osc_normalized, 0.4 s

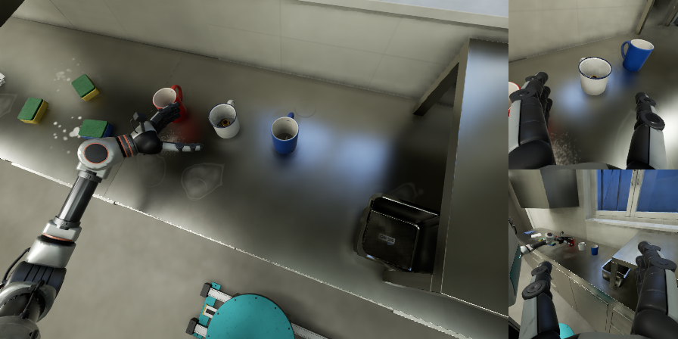R 289 -307 417, 54 84 -8, 84 -54 5, 126, tips 0 -75 145, 23 74 147, 0 74 147, -23 74 147. L 515 534 111, 87 -29 -39, -31 -95 0, 126, tips 0 76 145, 23 -74 147, 0 -74 147, -23 -74 147. Camera 403 96 712, 20 30 -93, 63 -77 -11

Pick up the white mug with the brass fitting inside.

[0.000, 0.000, 0.000, 0.000, 0.000, 0.000, -1.00, 0.000, 0.000, 0.000, 0.000, 0.000, 0.000, 0.000, 0.000, 0.000, 0.000, 0.000, 0.000, 0.194, -0.050, -0.174, 0.000, 0.000, 0.000, -0.91, 0.000, -0.038, 0.001, 0.000, 0.039, 0.001, 0.000, 0.039, 0.001, 0.000, 0.039, 0.001]
